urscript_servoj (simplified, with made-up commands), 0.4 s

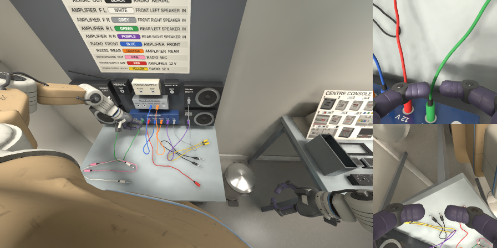R joints 73 59 -99 121 -48 -12 -22, 315 -217 171, 12 42 -90, -96 27 0, 20, tips 0 -19 130, 0 18 131. L joints 70 72 -106 79 -35 14 38, 375 494 110, 27 -27 -92, -42 83 -37, 9, tips 0 13 129, 0 -12 129. Torso joints 589. Base. Head 26 50. Camera 86 35 713, 57 28 -77, 43 -90 0
right: servoj([1.2720, 1.0306, -1.7309, 2.1164, -0.8307, -0.2079, -0.3795])
right: rq_move(214)
right: set_thumb([0.000, -0.019, 0.130])
right: set_index([0.000, 0.018, 0.131])
left: servoj([1.2132, 1.2650, -1.8552, 1.3716, -0.6105, 0.2465, 0.6586])
left: rq_move(237)
left: set_thumb([0.000, 0.013, 0.129])
left: set_index([0.000, -0.012, 0.129])
set_torso([0.589])
set_base([0.000, 0.000, 0.0000])
set_head([0.4500, 0.8801])

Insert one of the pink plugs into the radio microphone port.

right: servoj([1.2725, 1.0281, -1.7307, 2.1120, -0.8315, -0.2057, -0.3799])
left: servoj([1.1307, 1.5440, -1.8601, 1.7800, -0.6034, -0.0441, 0.7681])
left: rq_move(214)
left: set_thumb([0.000, 0.018, 0.129])
left: set_index([0.000, -0.018, 0.131])
set_base([0.000, 0.000, -0.0001])
